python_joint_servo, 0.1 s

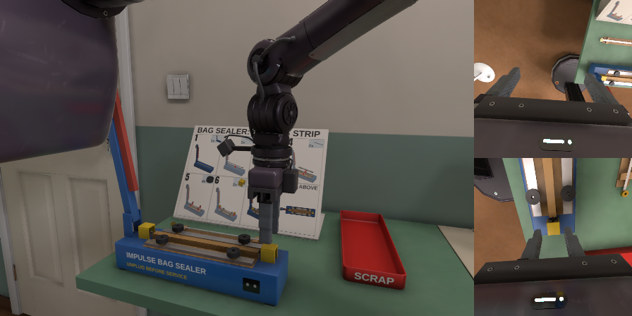R joints 107 57 -127 126 -66 -5 66, 359 -233 116, -1 0 -100, 100 -2 -1, 38. L joints 138 44 -130 96 -84 32 132, 494 288 347, 0 0 -100, 0 -100 0, 110. Torso joints 774. Base. Camera -130 -349 341, 92 33 -18, 34 -94 0
right.servo_j([1.868, 1.000, -2.211, 2.198, -1.160, -0.086, 1.146])
right.gripper.move(0.038)
left.servo_j([2.417, 0.770, -2.272, 1.680, -1.465, 0.558, 2.301])
left.gripper.move(0.110)
torso.move(0.774)
base.move(0.000, 0.000, 0.000)

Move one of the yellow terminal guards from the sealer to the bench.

right.servo_j([1.852, 0.998, -2.211, 2.191, -1.149, -0.100, 1.140])
left.servo_j([2.420, 0.768, -2.272, 1.677, -1.469, 0.562, 2.297])
torso.move(0.772)
